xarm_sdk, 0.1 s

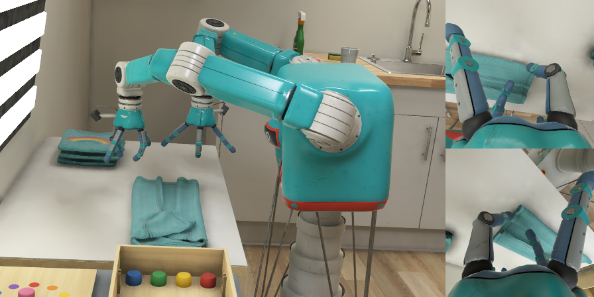R 341 -124 840, 0 -1 -100, -2 100 -1, 34, tips 0 -24 123, 94 0 110, 0 24 123, -96 0 108. L 522 -41 837, 0 1 -100, 91 -42 -1, 34, tips 0 24 124, 94 0 111, 0 -23 124, -96 0 109. Base. Camera 268 1579 1343, 0 -96 -28, -100 -3 8
right.set_servo_cartesian([341.1, -124.1, 840.3, -179.3, 0.3, -179.0])
right.set_gripper_position(228)
right.move_thumb(0.0, -23.6, 123.0)
right.move_index(94.4, 0.0, 110.2)
right.move_middle(0.0, 23.6, 123.0)
right.move_ring(-96.2, 0.0, 108.4)
left.set_servo_cartesian([522.2, -41.3, 836.9, -179.5, -0.5, 64.9])
left.set_gripper_position(226)
left.move_thumb(0.0, 23.6, 123.5)
left.move_index(93.7, 0.0, 110.8)
left.move_middle(0.0, -23.4, 123.7)
left.move_ring(-95.8, 0.0, 108.6)
base.move(0.0, 0.0, 0.0)

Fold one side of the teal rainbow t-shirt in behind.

right.set_servo_cartesian([338.3, -117.7, 829.8, -179.5, 0.7, -186.2])
right.set_gripper_position(229)
right.move_thumb(0.0, -22.9, 123.0)
right.move_index(96.5, 0.0, 108.2)
right.move_middle(0.0, 22.9, 122.9)
right.move_ring(-96.7, 0.0, 108.8)
left.set_servo_cartesian([520.5, -57.3, 825.6, -180.0, -0.3, 62.6])
left.set_gripper_position(227)
left.move_thumb(0.0, 23.7, 123.5)
left.move_index(96.5, 0.0, 108.1)
left.move_middle(0.0, -23.5, 123.6)
left.move_ring(-96.1, 0.0, 108.4)
base.move(-0.1, 0.0, 0.0)
